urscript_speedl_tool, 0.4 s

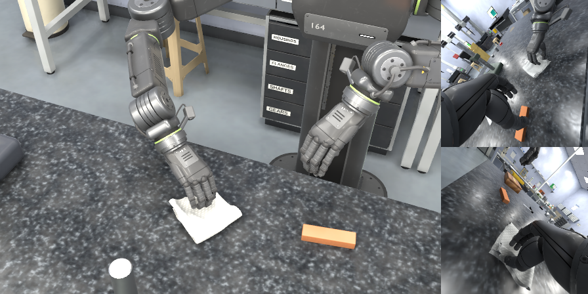R -41 817 702, 12 99 -13, 66 -17 -73, 20, tips 12 23 104, 18 56 105, 4 55 105, -10 56 102, -23 57 92. L 182 689 682, 0 100 0, 85 0 53, 49, tips 13 -8 104, 18 -70 105, 3 -70 105, -10 -70 102, -23 -72 92. Camera 836, 0 70 72, 100 0 0

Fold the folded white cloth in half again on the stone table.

speedl(in_tool([0.000, -0.001, 0.011, 0.00, 0.00, 0.00]), a=5) # right
rq_move(193) # right
set_thumb([0.000, 0.000, 0.000]) # right
set_index([0.000, 0.000, 0.000]) # right
set_middle([0.000, 0.000, 0.000]) # right
set_ring([0.000, 0.000, 0.000]) # right
set_little([0.000, 0.000, 0.000]) # right
speedl(in_tool([0.000, 0.000, 0.000, 0.00, 0.00, 0.00]), a=5) # left
rq_move(99) # left
set_thumb([0.000, 0.000, 0.000]) # left
set_index([0.000, 0.000, 0.000]) # left
set_middle([0.000, 0.000, 0.000]) # left
set_ring([0.000, 0.000, 0.000]) # left
set_little([0.000, 0.000, 0.000]) # left
